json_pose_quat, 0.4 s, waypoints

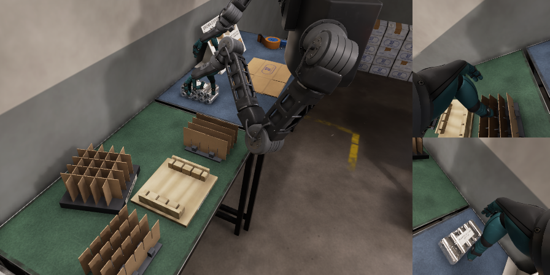R 374 -390 1048, 0 0 -100, 100 0 0, 96, tips 15 -12 123, 21 106 124, 4 106 125, -13 107 122. L 389 -51 1044, 0 0 -100, -100 1 0, 82, tips 15 3 124, 23 -93 125, 6 -97 125, -10 -40 66. Camera 353 1003 1678, 0 -77 -64, -100 -3 3
{"right": {"position": [0.374, -0.390, 1.048], "rotation": [0.000, 0.707, 0.707, 0.000], "gripper": 0.096, "thumb": [0.015, -0.012, 0.123], "index": [0.021, 0.106, 0.124], "middle": [0.004, 0.106, 0.125], "ring": [-0.013, 0.107, 0.122]}, "left": {"position": [0.389, -0.051, 1.044], "rotation": [0.000, 0.705, -0.709, 0.000], "gripper": 0.082, "thumb": [0.015, 0.003, 0.124], "index": [0.023, -0.093, 0.125], "middle": [0.006, -0.097, 0.125], "ring": [-0.010, -0.040, 0.066]}}

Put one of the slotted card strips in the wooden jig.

{"right": {"position": [0.374, -0.390, 1.047], "rotation": [0.000, 0.707, 0.708, 0.000]}, "left": {"position": [0.425, 0.030, 1.033], "rotation": [0.001, 0.682, -0.732, 0.000], "gripper": 0.047, "thumb": [0.015, -0.017, 0.125], "index": [0.024, -0.075, 0.125], "middle": [0.006, -0.078, 0.125]}}
